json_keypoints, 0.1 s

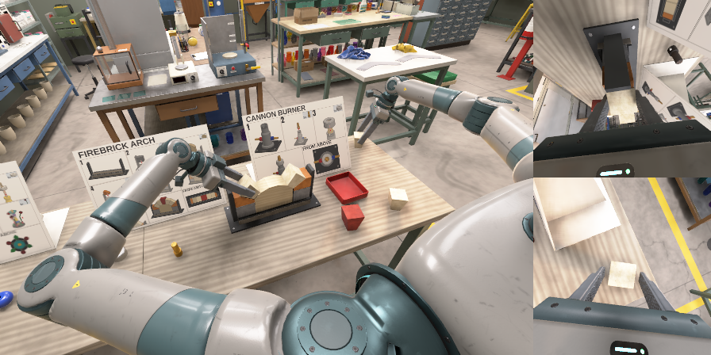R 770 -462 50, 20 28 -94, 81 -58 0, 80. L 600 161 139, -5 -70 -72, 100 -8 1, 56. Base. Camera 51 313 693, 68 -28 -68, -41 -91 -4
{"right": {"points": [746.1, -496.1, 162.4, 729.5, -433.4, 49.8, 810.4, -491.6, 49.6]}, "left": {"points": [605.4, 244.1, 225.3, 637.2, 157.7, 139.5, 561.8, 163.6, 139.0]}, "base": [0.0, 0.0, 0.000]}

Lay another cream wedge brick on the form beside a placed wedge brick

{"right": {"points": [748.4, -492.2, 149.4, 732.2, -429.6, 36.7, 813.0, -487.8, 36.8]}, "left": {"points": [605.0, 243.0, 221.5, 631.8, 156.9, 135.8, 566.4, 162.0, 135.3]}, "base": [-0.2, 0.2, 0.000]}
